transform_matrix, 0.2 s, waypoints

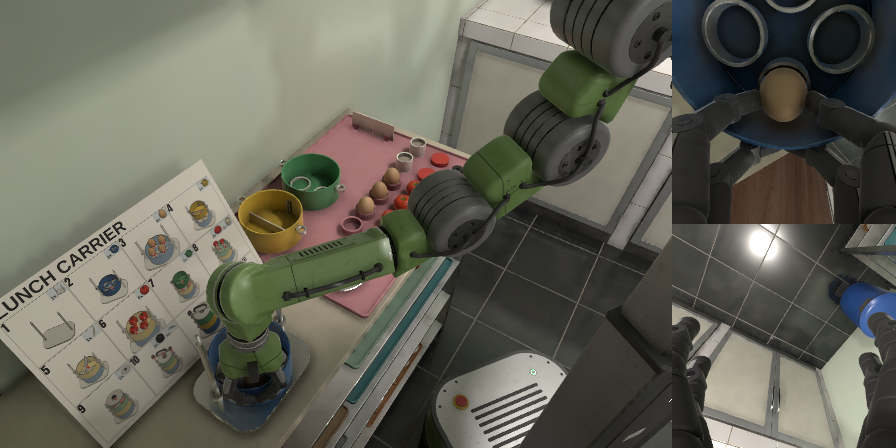R 408 -397 201, 0 0 -100, 42 91 0, 126, tips 18 -74 147, 18 74 147, -18 74 147, -18 -74 147. L 80 689 60, -3 6 -100, -14 -99 -5, 29, tips 18 21 147, 18 -23 147, -18 -7 142, -18 6 142. Base. Camera -333 711 859, 64 -26 -72, -37 -93 0
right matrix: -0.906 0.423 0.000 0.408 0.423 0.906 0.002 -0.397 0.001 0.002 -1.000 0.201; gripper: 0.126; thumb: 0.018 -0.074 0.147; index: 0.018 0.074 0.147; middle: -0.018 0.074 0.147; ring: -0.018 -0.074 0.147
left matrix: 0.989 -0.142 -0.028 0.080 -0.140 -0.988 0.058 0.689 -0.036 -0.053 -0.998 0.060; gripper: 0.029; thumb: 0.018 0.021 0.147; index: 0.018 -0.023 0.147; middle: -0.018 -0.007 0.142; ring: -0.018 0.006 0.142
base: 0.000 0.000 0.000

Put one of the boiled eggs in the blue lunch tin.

right matrix: -0.906 0.424 0.000 0.408 0.424 0.906 0.003 -0.397 0.001 0.002 -1.000 0.201
left matrix: 0.989 -0.142 -0.028 0.080 -0.140 -0.988 0.058 0.689 -0.036 -0.053 -0.998 0.059; gripper: 0.014; thumb: 0.018 0.005 0.141; index: 0.018 -0.001 0.139; middle: -0.018 -0.003 0.139; ring: -0.018 0.001 0.140
